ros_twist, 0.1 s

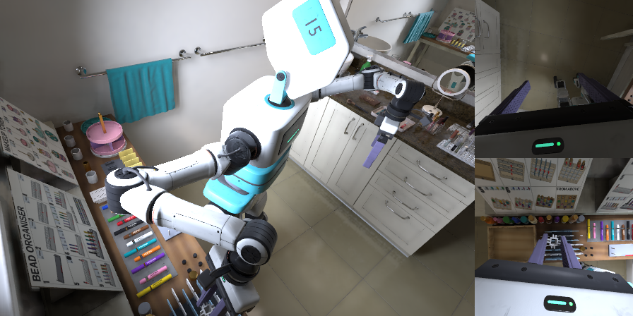R 221 -575 295, -17 -29 -94, -87 50 0, 33. L 407 168 354, 0 0 -100, 0 -100 0, 128. Base. Camera 330 -745 961, -33 65 -68, 84 54 10

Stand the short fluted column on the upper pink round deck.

right_twist: {linear: {x: 0.000, y: 0.000, z: 0.000}, angular: {x: 0.00, y: 0.00, z: 0.00}}
right_gripper: {position: 0.000}
left_twist: {linear: {x: 0.000, y: 0.000, z: 0.000}, angular: {x: 0.00, y: 0.00, z: 0.00}}
left_gripper: {position: 0.128}
cmd_vel: {linear: {x: -0.011, y: 0.000}, angular: {z: -0.08}}
